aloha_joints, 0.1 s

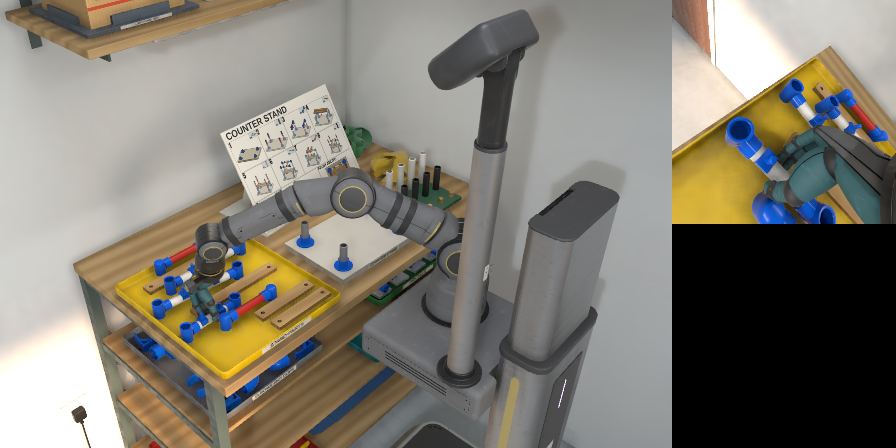R joints -33 56 17 62 -28 56 57, 472 369 28, -39 0 -92, 92 -1 -39, 25, tips 13 21 105, 18 58 105, 4 58 105. Torso joints 505. Base. Camera -548 1044 1097, 56 -60 -57, -73 -68 0
[-0.583, 0.971, 0.290, 1.082, -0.494, 0.972, 0.990, 0.31, 0.013, 0.021, 0.105, 0.018, 0.058, 0.105, 0.004, 0.058, 0.105, 0.505, 0.000, 0.000, 0.000]

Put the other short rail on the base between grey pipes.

[-0.583, 0.969, 0.289, 1.086, -0.494, 0.970, 0.991, 0.28, 0.013, 0.024, 0.105, 0.018, 0.057, 0.105, 0.004, 0.055, 0.105, 0.505, 0.000, 0.000, 0.000]
